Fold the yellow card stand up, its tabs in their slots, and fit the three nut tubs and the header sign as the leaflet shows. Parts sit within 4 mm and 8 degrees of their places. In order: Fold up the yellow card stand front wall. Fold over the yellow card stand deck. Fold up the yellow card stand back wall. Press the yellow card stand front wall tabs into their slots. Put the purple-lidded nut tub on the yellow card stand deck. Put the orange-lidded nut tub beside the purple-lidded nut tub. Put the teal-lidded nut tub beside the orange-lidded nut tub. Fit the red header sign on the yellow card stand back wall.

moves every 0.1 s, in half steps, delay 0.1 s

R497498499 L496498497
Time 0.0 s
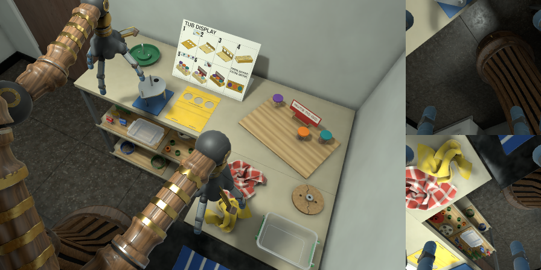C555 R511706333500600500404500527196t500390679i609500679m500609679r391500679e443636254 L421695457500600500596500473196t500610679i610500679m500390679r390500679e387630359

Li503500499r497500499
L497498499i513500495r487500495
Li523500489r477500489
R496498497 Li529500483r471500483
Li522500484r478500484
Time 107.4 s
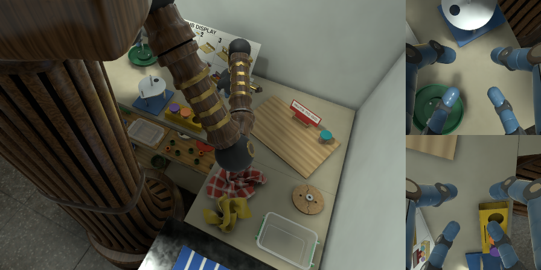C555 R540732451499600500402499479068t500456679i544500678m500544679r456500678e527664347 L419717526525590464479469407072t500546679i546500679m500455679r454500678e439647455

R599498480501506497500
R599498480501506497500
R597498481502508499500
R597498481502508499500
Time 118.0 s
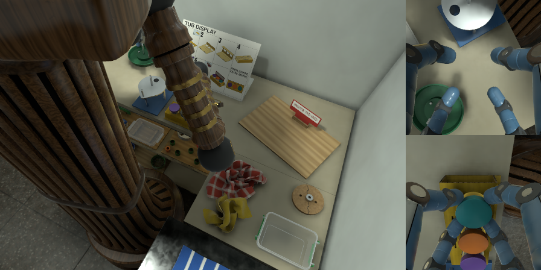C555 R502761453500600499405500468047t500467678i534500678m500534679r467500678e515673352 L419717526525590464479469407072t500546679i546500679m500455679r454500678e439647455

hold
Rt500506498i492501497m501491496r506500498
Rt500502499i497500499m500497499r502500499
Rt500499500i501500500m500501500r499500500
Rt500499500i501500500m500501500r499500500
Rt500498500i502500500m500502500r498500500
Rt500498500i502500500m500502500r498500500
Rt500494500i506500500m500506500r494500500
Rt500492500i507500500m500507500r492500500
Rm500506500
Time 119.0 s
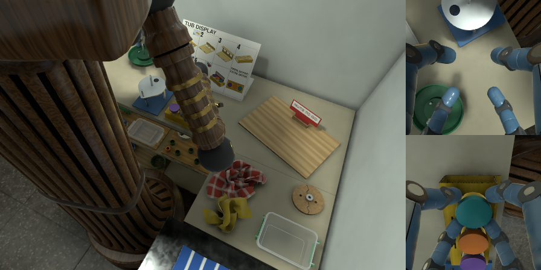C555 R502761453500600499405500468055t500463679i538499679m500538679r463500678e515673352 L419717526525590464479469407072t500546679i546500679m500455679r454500678e439647455

Rr496500501
hold
hold
R497480499i501501500
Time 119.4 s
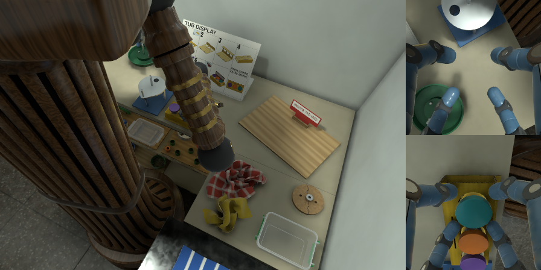C555 R502761453500600499405500468067t500457679i543499679m500543679r457500679e515673352 L419717526525590464479469407072t500546679i546500679m500455679r454500678e439647455

R497458499
R499432498
R499412498
R502400499500502500500
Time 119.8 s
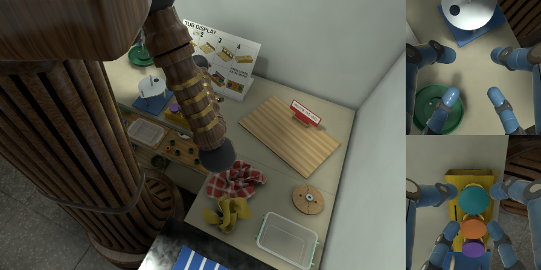C555 R502750453500600500405500468067t500457679i544500679m500543679r457500679e516672351 L419717526525590464479469407072t500546679i546500679m500455679r454500678e439647455

R506398499500504500500t500502500i498500500m500497500r503500500
R525406500500512500500t500508500i492500500m500491500r509500500
R549420503498522501500t500512500i488500500m500488500r513500500
R565444503498530501500t500512500i488500500m500487500r513500500
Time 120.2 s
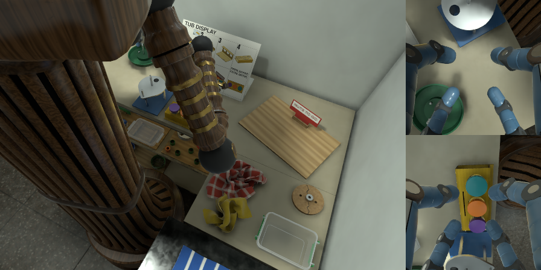C555 R506729454500600501403500475057t500462679i540500679m500538679r462500679e516672350 L419717526525590464479469407072t500546679i546500679m500455679r454500678e439647455

R576468502497534499500t500505500i489500500m500494500r506500500
R579488502499534498500t500505500i495500500m500494499r505500499e502508517
R580496504499534498500t500501500i499500499m500497499e533490510
R582498503499536498500t500505498i495500497m500493497r508500497e549478507
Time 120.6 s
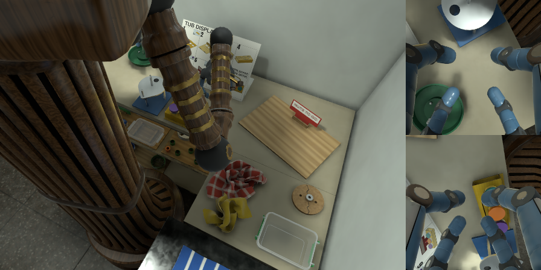C555 R523723454499600500400499500038t500471679i529500679m500529679r471500679e513675353 L419717526525590464479469407072t500546679i546500679m500455679r454500678e439647455

R581498501500536500500t500501500i498500500m500499500r501500500e555472504
R579500502502534499500t500503499i495500499m500496499r504500499e558470502
R577498503501534497500t500505498i492500497m500493497r507500497e558466502
R579498502501536497500t500499500i501500500m500501500r500501500e550470504
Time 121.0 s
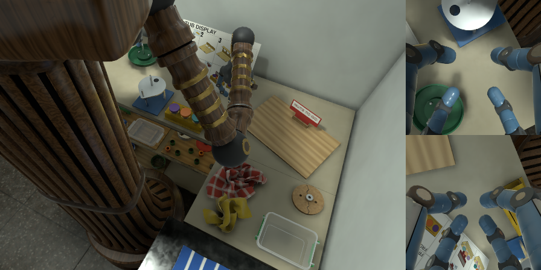C555 R542723455499600499404499527031t500474678i525500678m500524678r476500678e525669354 L419717526525590464479469407072t500546679i546500679m500455679r454500678e439647455

R579498502502536499500t500498502i504500502m500504502r496500502e545472507
R579498502502534499500t500497502e542476509
R579496502501534497500e527488515
R579498502501534497500
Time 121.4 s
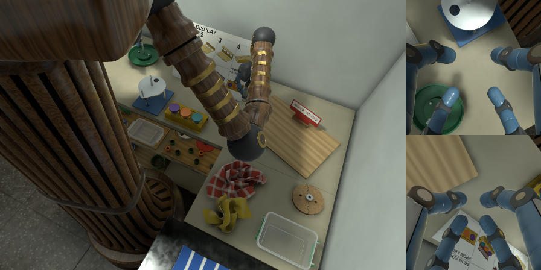C555 R560723456499600499415500552034t500473679i526500678m500526679r474500679e535663355 L419717526525590464479469407072t500546679i546500679m500455679r454500678e439647455

R579498502501534497500
R579498502501534497500
R577498503501534497500
R577498503501536497500
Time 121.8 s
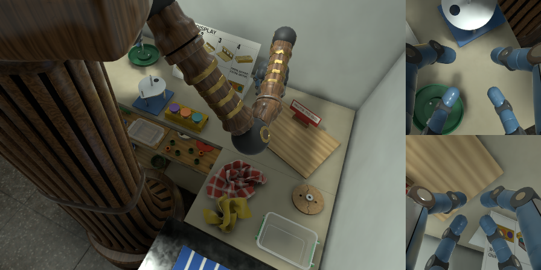C555 R578723457499600499432500573034t500473679i527500679m500526679r474500679e539663360 L419717526525590464479469407072t500546679i546500679m500455679r454500678e439647455

R579498502501536497500
R579498502501534497500
R577498503501534497500
R577498503501534497500
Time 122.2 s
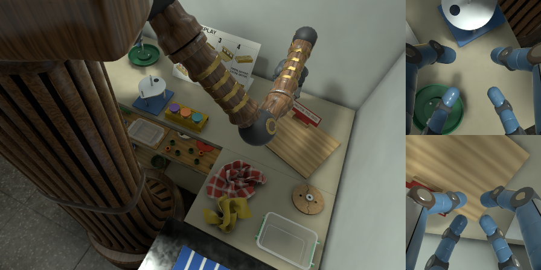C555 R597723458499600500454500589034t500473679i527500679m500526679r474500679e544661367 L419717526525590464479469407072t500546679i546500679m500455679r454500678e439647455

R579498502501534497500e528486539
R578498501501534497500e529484541
R578500501501536497500e531480540
R578504501501534497500e533478544
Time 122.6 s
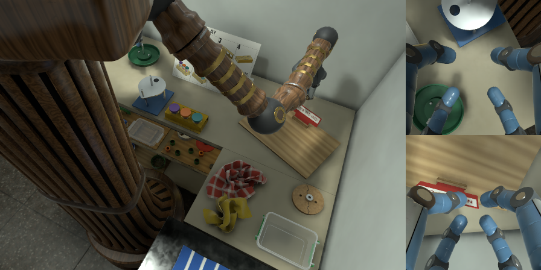C555 R615723459498600500479500598034t500473679i527500679m500526679r474500679e550658375 L419717526525590464479469407072t500546679i546500679m500455679r454500678e439647455

R572512502501532497500
R553520501500524496500
R529524498498514496500
R510514497
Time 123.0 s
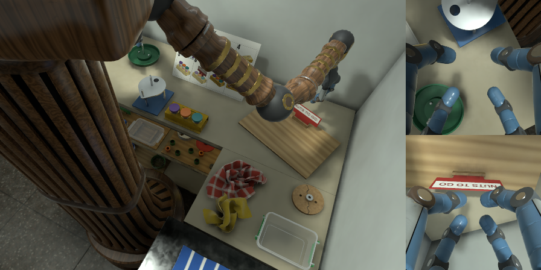C555 R629727459498600500501500600034t500473679i527500679m500526679r474500679e557653383 L419717526525590464479469407072t500546679i546500679m500455679r454500678e439647455

hold
R496498497
hold
R497502499
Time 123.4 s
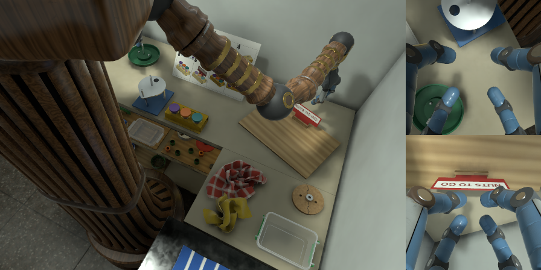C555 R630728459499600500502501600034t500473679i527500679m500526679r474500679e557653384 L419717526525590464479469407072t500546679i546500679m500455679r454500678e439647455

R498518496
R497534495502502499500
R496548493
R498556492500504500500
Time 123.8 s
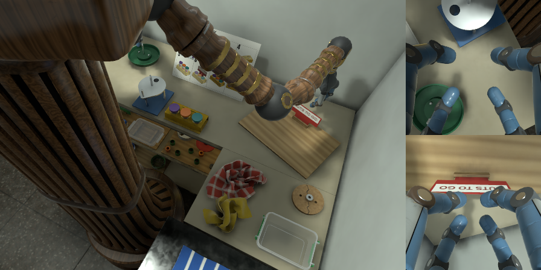C555 R630736459500600500503500600034t500473679i527500679m500526679r474500679e556655385 L419717526525590464479469407072t500546679i546500679m500455679r454500678e439647455

R499552494
R498544496
R496538497e493510520
R496532497
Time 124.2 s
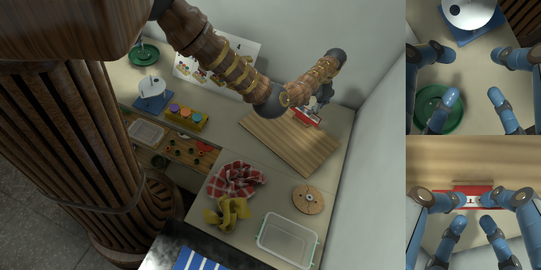C555 R630747458499600500504500600034t500473679i527500679m500526679r474500679e554657389 L419717526525590464479469407072t500546679i546500679m500455679r454500678e439647455

R496518497
hold
hold
Rt500503500i498500500m500497500r503500500
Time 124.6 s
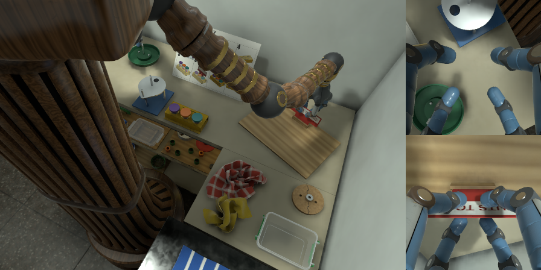C555 R630750458499600500504500600034t500473679i527500679m500526679r474500679e554658389 L419717526525590464479469407072t500546679i546500679m500455679r454500678e439647455

Rt500505500i495500500m500495500r505500500
Rt500505500r506500500
Rt500505500i495500500m500495500r506500500
Rt500505500i495500500m500495500r506500500
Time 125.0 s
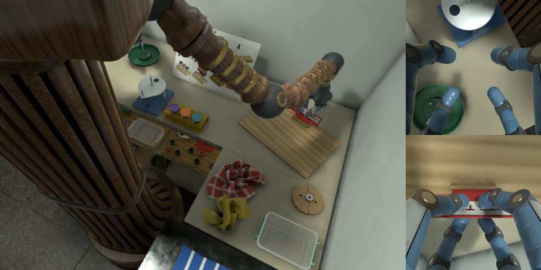C555 R630750458499600500504500600024t500478679i523500679m500522679r478500679e554658389 L419717526525590464479469407072t500546679i546500679m500455679r454500678e439647455

Rt500505500i495500500m500495500r506500500
Rt500505500i495500500m500494500r506500500
Rt500505500i495500500m500494500r506500500
Rt500505500i495500500m500494500r507500499
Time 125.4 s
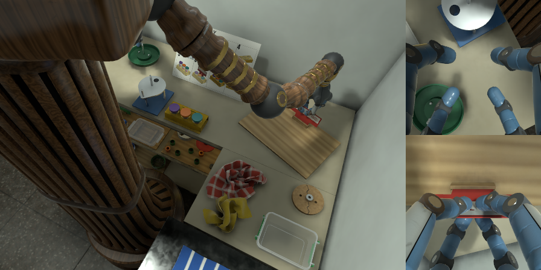C555 R630750458499600500504500600012t500485679i517500679m500516679r485500680e554658389 L419717526525590464479469407072t500546679i546500679m500455679r454500678e439647455

Ri494500500m500494500r505500499
Rt500500499i494500499m500498499r501500498
Rt500505497i494500497m500493496r508500496
Rt500511494i487500492m500485491r517500491
Rt500516491i481500486m500478486r524500485
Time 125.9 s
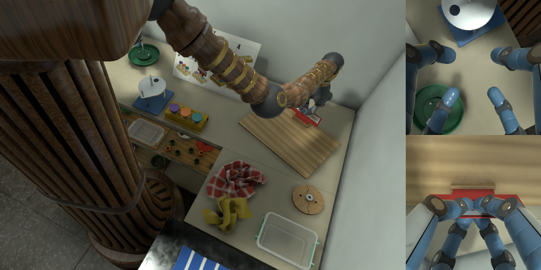C555 R630750458499600500504500600007t500486679i513500680m500513680r487500680e554658389 L419717526525590464479469407072t500546679i546500679m500455679r454500678e439647455

Rt500516491i479500486m500477485r524500484
Rt500515491
Rr523499485
Ri481500487
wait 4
R497496499
hold
hold
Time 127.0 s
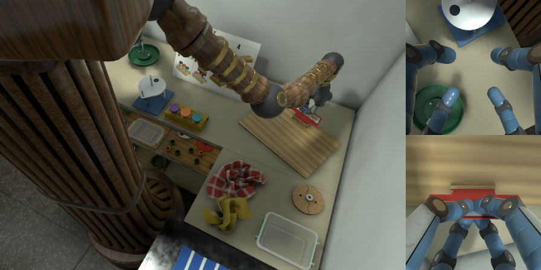C555 R630750458499600500504500600003t500489678i511500678m500511679r489500679e554658389 L419717526525590464479469407072t500546679i546500679m500455679r454500678e439647455

R496496497
hold
R496486497
R497470499
R497446499i481501488r523498485
R493420499
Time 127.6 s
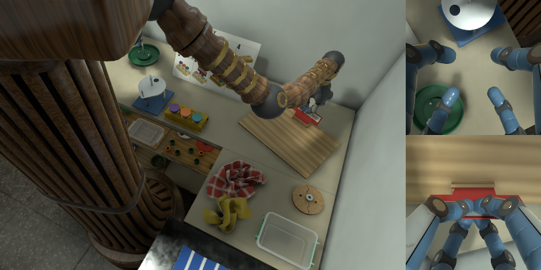C555 R630745458500600500504500600003t500489678i511500678m500511679r489501679e554657387 L419717526525590464479469407072t500546679i546500679m500455679r454500678e439647455

R478410498500498500500e505492479
R456412499501496502500
R433430503501496502500
R412456505499494503500
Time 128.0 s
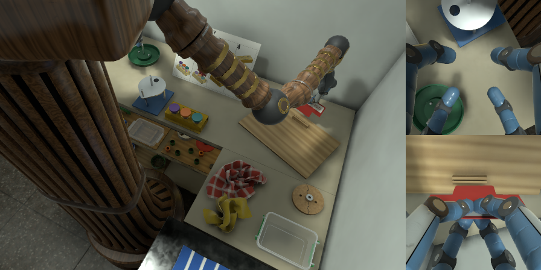C555 R624727458500600501502499600003t500489678i512500678m500511679r489500679e552658379 L419717526525590464479469407072t500546679i546500679m500455679r454500678e439647455

R398480506500492504500e460534481
R394492506500492504500e453540485
R391500505500492504500e452538487
R394500506499492503500e465522478
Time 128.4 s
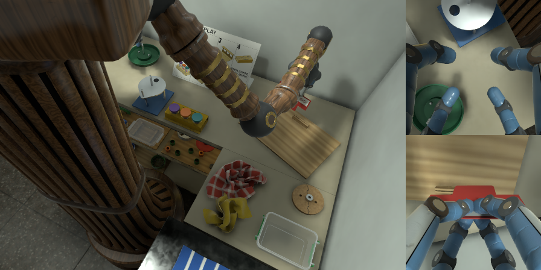C555 R605722460500600501498499600003t500489678i512500678m500511679r489500679e544664375 L419717526525590464479469407072t500546679i546500679m500455679r454500678e439647455

R394498506499492503500e491494464
R393500504500492504500e505482459
R392500502501492506500e509480463
R391500505501492506500e498492476
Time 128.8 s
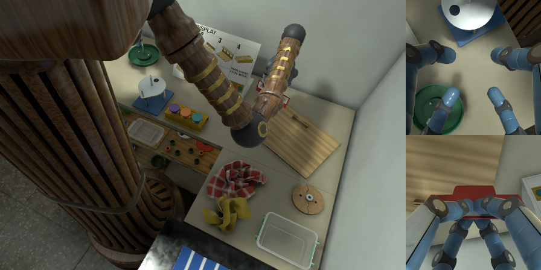C555 R579723462499600502491498600003t500489678i512500678m500511679r489500679e539665364 L419717526525590464479469407072t500546679i546500679m500455679r454500678e439647455

R394500506500492504500e486504487
R392500507500492504500t499514491i481502488m499478485r523497485e500494488
R391500505500490504500e503494489
R393498504500490504500e489506497
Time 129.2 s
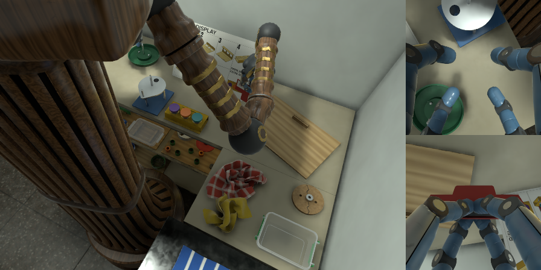C555 R559723464497600502486497599003t500489678i512500678m500511679r489500679e537664361 L419717526525590464479469407072t500546679i546500679m500455679r454500678e439647455

R393498504500492504500e480516504
R393500504500492504500e480518509
R392500507501492502500e483520511
R392498507501492502500e484520516
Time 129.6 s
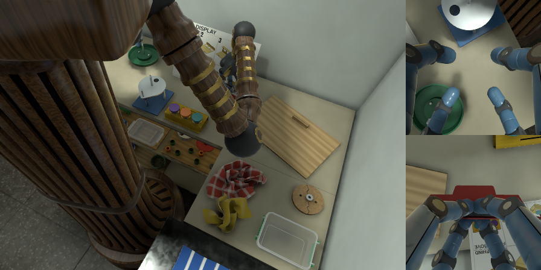C555 R533723465495600503479497598003t500489678i511500678m500511678r489500679e533668361 L419717526525590464479469407072t500546679i546500679m500455679r454500678e439647455

R394498506500492504500e483518519
R395500505500492504500e484518520
R397508504501492502500e483520523
R400520505501492502500e483520523
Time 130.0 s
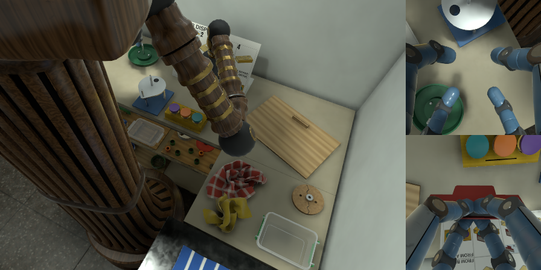C555 R510723467494600503473496596003t500489678i511500678m500511678r489500679e529672364 L419717526525590464479469407072t500546679i546500679m500455679r454500678e439647455

R418538504499494503500e486516519
R442558502499496503500e488510511
R466562500e492506502
R486552499
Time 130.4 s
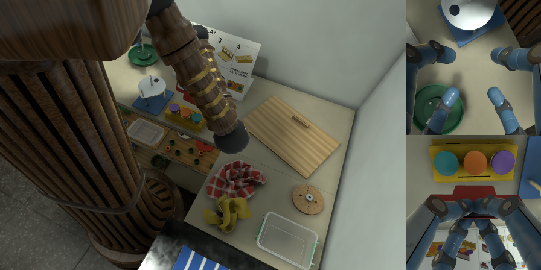C555 R494734469493600502469496595003t500489678i511500678m500511678r489500679e526674367 L419717526525590464479469407072t500546679i546500679m500455679r454500678e439647455

R496532497t499514492i482503489r523496485
R498512496t499514492
Rt499514492
Rt499514491i482503488
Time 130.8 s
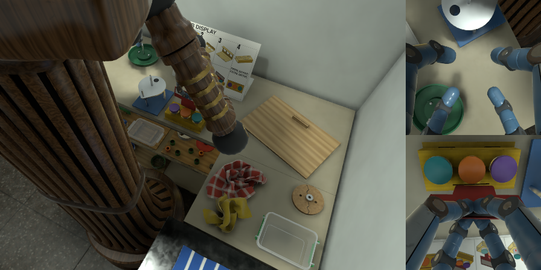C555 R493740469492600502469495595003t500489679i512500678m500511678r489500679e526674367 L419717526525590464479469407072t500546679i546500679m500455679r454500678e439647455

Rt499514491
R498500496503500496500t499514491
R500506491505500493500t499514492
R501506490505500493500t499514492
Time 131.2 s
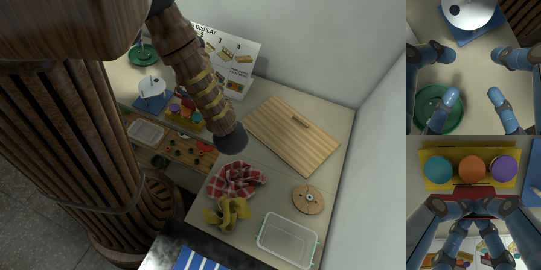C555 R493740468494600504469495595003t500489678i511500678m500511678r489500679e526674366 L419717526525590464479469407072t500546679i546500679m500455679r454500678e439647455

Rt499514492
Rt498515491
Rt498515491m498478486
Rt498514491
R496498497t498514491
Rt498514491i482503489m499478486r524496484
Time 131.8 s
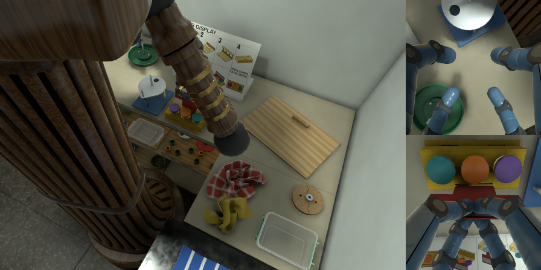C555 R494741468496600505469494595003t500489678i511500678m500511678r489500679e527673364 L419717526525590464479469407072t500546679i546500679m500455679r454500678e439647455

R497500495t498514492
Rt498514492
Rt498514492
Rt498515491
Rt498515491
Rt498515491
R497500499501502497500t498514491
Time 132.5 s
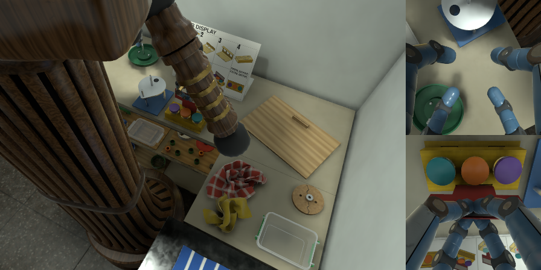C555 R493741467496600505469494595003t500489678i512500678m500511679r489500679e527673364 L419717526525590464479469407072t500546679i546500679m500455679r454500678e439647455

R498504501t498514491
Rt498515491
Rt498514491
Rt498514491r524495484
Rt498514491
Rt498514491
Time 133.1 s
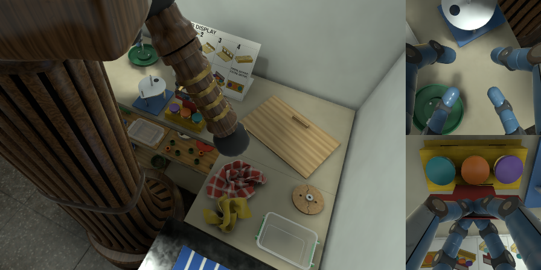C555 R494742468498600506470494595003t500489678i512500678m500511679r489500679e527673364 L419717526525590464479469407072t500546679i546500679m500455679r454500678e439647455

Rt498515491
Rt498515491
Rt498514491
Rt498514491
Rt498515491
Rt498515491
Rt498514491
R499500498500498500500t498515491
Rt498515491
R496502497501498502500t498515491i483504489
R496504497t498515491
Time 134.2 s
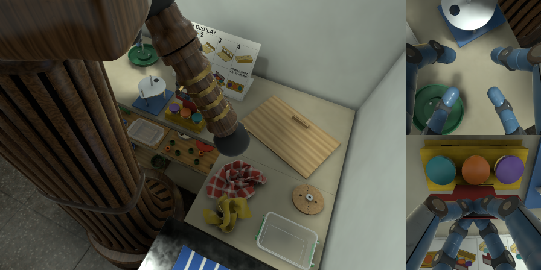C555 R494742468497600506469494595003t500489678i512500678m500511679r489500679e527673364 L419717526525590464479469407072t500546679i546500679m500455679r454500678e439647455

R499504498t498514491
R497504499t498514491
R497504499t498515491
Rt498514491
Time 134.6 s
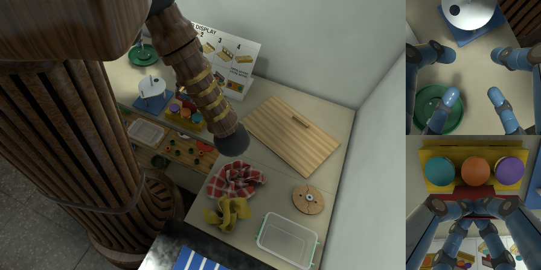C555 R494743468497600506469493595003t500489678i512500678m500511679r489500679e527673364 L419717526525590464479469407072t500546679i546500679m500455679r454500678e439647455

Rt498514492
Rt498514492
Rt498514492
R496500497501500497500t498515491
